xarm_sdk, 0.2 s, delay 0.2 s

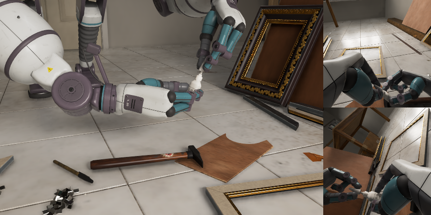R 773 222 156, -32 95 -4, 93 31 -18, 11, tips 22 36 153, 23 78 155, 9 56 78. L 769 264 218, 3 -45 -89, -100 -7 1, 0, tips 22 -45 153, 24 -71 155, 9 -56 78. Camera 1368 -80 331, -89 35 -31, 37 93 -1
right.set_servo_cartesian([773.3, 221.5, 156.4, -101.6, -79.7, 30.4])
right.set_gripper_position(79)
right.move_thumb(21.8, 35.8, 153.0)
right.move_index(23.3, 78.2, 154.8)
right.move_middle(8.9, 56.4, 77.8)
left.set_servo_cartesian([768.6, 264.3, 217.8, 179.5, -27.0, -85.6])
left.set_gripper_position(0)
left.move_thumb(21.7, -45.2, 152.8)
left.move_index(24.4, -71.0, 154.7)
left.move_middle(8.6, -56.3, 78.3)

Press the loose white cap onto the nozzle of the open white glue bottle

right.set_servo_cartesian([773.3, 221.5, 156.3, -101.6, -79.7, 30.4])
right.set_gripper_position(0)
right.move_thumb(23.4, 45.6, 150.9)
right.move_index(24.6, 68.6, 152.3)
right.move_middle(8.9, 56.0, 78.3)
left.set_servo_cartesian([768.0, 258.0, 204.3, 179.5, -27.0, -85.6])
left.move_thumb(23.3, -52.1, 150.9)
left.move_index(25.1, -65.1, 152.6)
left.move_middle(8.6, -56.3, 78.1)
